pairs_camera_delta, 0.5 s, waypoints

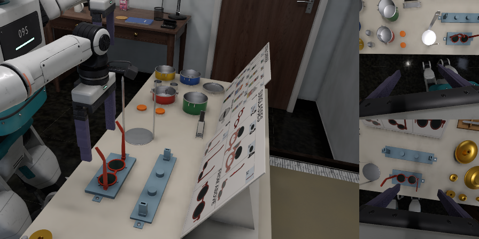R -203 51 777, -7 85 53, -22 50 -84, 128. L -255 -248 1055, -8 85 53, -7 52 -85, 128. Camera 659, 8 -85 -53

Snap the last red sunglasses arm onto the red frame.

R: position x=-22 y=-21 z=-50 rotation rx=-0.3 ry=+0.4 rz=+0.4 | L: position x=+0 y=+0 z=+0 rotation rx=+0.1 ry=+0.0 rz=-0.1
